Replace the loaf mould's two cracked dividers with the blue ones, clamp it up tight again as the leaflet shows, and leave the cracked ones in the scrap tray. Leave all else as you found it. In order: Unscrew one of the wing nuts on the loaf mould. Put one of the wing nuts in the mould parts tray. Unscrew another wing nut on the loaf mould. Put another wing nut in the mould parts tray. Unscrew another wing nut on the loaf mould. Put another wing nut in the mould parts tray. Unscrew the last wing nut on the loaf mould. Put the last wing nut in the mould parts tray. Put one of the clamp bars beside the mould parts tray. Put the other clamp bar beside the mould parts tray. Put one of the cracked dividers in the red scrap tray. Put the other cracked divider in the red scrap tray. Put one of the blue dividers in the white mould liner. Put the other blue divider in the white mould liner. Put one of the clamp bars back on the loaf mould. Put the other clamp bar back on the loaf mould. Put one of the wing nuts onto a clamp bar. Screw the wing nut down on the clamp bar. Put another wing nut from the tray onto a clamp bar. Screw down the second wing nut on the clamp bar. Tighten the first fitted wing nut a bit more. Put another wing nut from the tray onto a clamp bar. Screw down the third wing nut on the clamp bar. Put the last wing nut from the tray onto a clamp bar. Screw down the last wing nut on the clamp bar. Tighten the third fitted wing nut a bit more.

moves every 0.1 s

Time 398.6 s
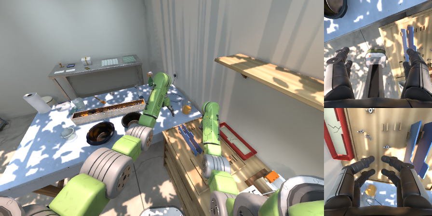C543 R579671371520598509411521460014t519486646i518515646m482515646r482485647e554627291 L497636380499600499600501505126t518574647i518426647m482426647r482574647e473600311

R455503500495500512500
R456510498495500511500
R461513497496500509500e493497505
R470512497498500507500
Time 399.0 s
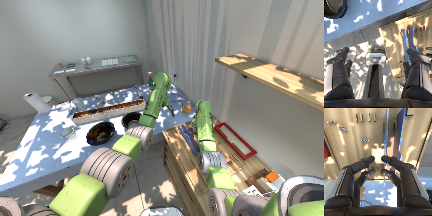C543 R561675371505600502409505459014t519486646i518515646m482515646r482485647e550625293 L497637380499600499600501505126t518574647i518426647m482426647r482574647e473600311

R481508497499500505500
R492504497
hold
hold
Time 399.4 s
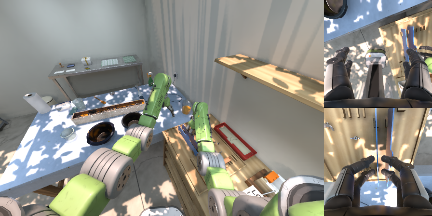C543 R556678370501600501409501459014t519486646i518515646m482515646r482485647e549626293 L497637380499600499600501505126t518574647i518426647m482426647r482574647e473601311

hold
R499500499
R499502499
R500504498
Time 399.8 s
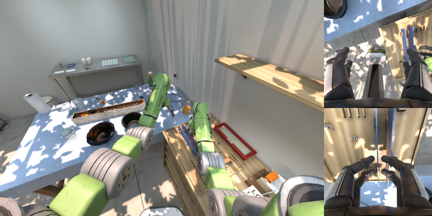C543 R556679370500600501409501459014t519486646i518515646m482515646r482485647e549626293 L497637380499600499600501505126t518574647i518426647m482426647r482574647e473601311

R500505498
R500505498
R500504498
R500504498
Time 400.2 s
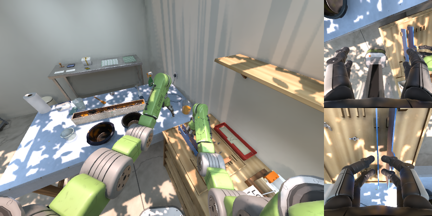C543 R557681370500600501409501459014t519486646i518515646m482515646r482485647e550627293 L497637380499600499600501505126t518574647i518426647m482426647r482574647e473601311

R499504499
R499504499
R499504499
R499504498
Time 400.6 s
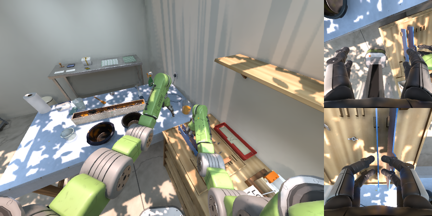C543 R557684370500600501409501459014t519486646i518515646m482515646r482485647e550628293 L497637380499600499600501505126t518574647i518426647m482426647r482574647e473601311

R499503499500500500500
R499503499
R499504499
R499503498
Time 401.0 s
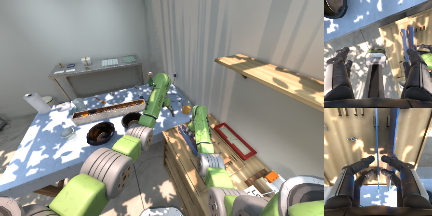C543 R556686370500600501409501459014t519486646i518515646m482515646r482485647e550628293 L497637380499600499600501505126t518574647i518426647m482426647r482574647e473601311

hold
hold
Rt500502500i500498500m500498500r500503500
Rt500504500i500495500m500495500r500505500
Rt500504500r500505500
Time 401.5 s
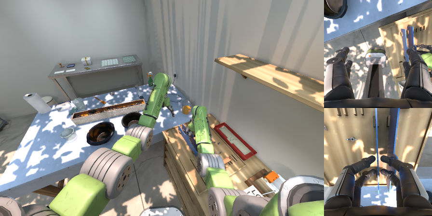C543 R556686370500600501409501459009t519488646i518513647m482513647r482488647e550629292 L497637380499600499600501505126t518574647i518426647m482426647r482574647e473601311

Rt500504500i500495500m500495500r500505500
Rt500504500i500495500m500495500r500505500
Rt500504500i500495500m500495500r500505500
Rt500504500i500495500m500495500r500505500
Rt500503499i500495498m500495498r500506498
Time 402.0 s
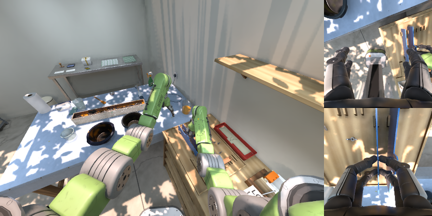C543 R556686370500600501409501459000t519492647i518508647m482508647r482492648e550628293 L497637380499600499600501505126t518574647i518426647m482426647r482574647e473601311

Rt500509495i500485492m500485492r500516492
Rt500516491i500476486m500476486r500524485
Rt500517490i500475485m500475485r500526484
Rt500516491
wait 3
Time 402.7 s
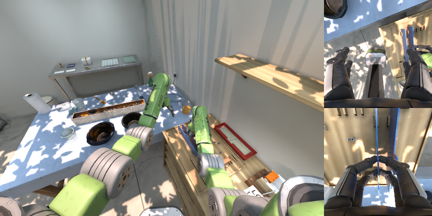C543 R556686370500600501409501459000t519494646i518507646m482507646r482494646e550629292 L497637380499600499600501505126t518574647i518426647m482426647r482574647e473601311

hold
R499498499
R499497499
R499495499
R499494498
R499493498
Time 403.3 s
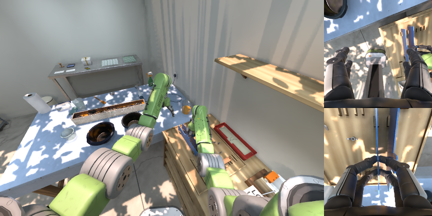C543 R556684370500600501409501459000t519494646i518507646m482507646r482494646e550628292 L497637380499600499600501505126t518574647i518426647m482426647r482574647e473601311

R499493498
R500493499
R499493499
R499492499
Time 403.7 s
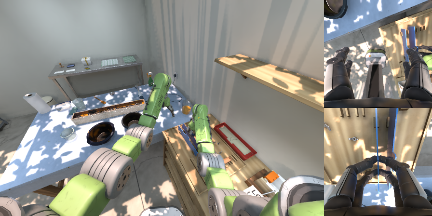C543 R557682370500600501409501459000t519494646i518507646m482507646r482494646e550627293 L497637380499600499600501505126t518574647i518426647m482426647r482574647e473601311

R499493499
R499493498
R499493498
R499495499
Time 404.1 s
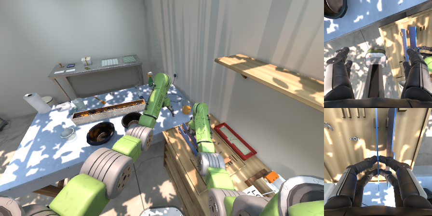C543 R556679370500600501409501459000t519494646i518507646m482507646r482494646e550627293 L497637380499600499600501505126t518574647i518426647m482426647r482574647e473601311

hold
hold
hold
R499489498
